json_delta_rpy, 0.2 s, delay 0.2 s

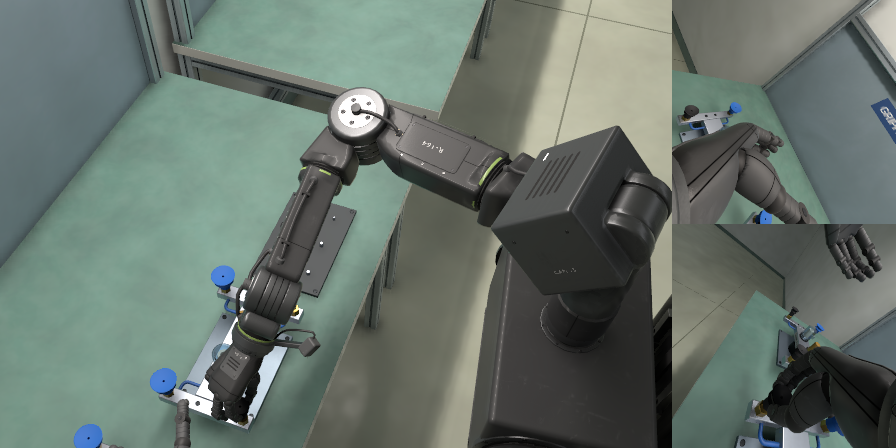R 453 50 932, -1 8 -100, 45 89 6, 16, tips 13 24 104, 20 51 106, 5 53 104, -9 35 47, -18 35 43. L 501 180 1135, 63 -77 -6, -69 -60 41, 81, tips 13 10 103, 18 -89 104, 3 -89 105, -11 -90 102, -24 -88 86. Base. Camera 219 430 1942, 14 -59 -79, -97 -24 1

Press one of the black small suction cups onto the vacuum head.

{"right": {"position": {"x": 0.0, "y": -0.2, "z": -5.1}, "grip": 0.00, "index": {"index_x": 0.1, "index_y": 1.0, "index_z": 0.4}}}
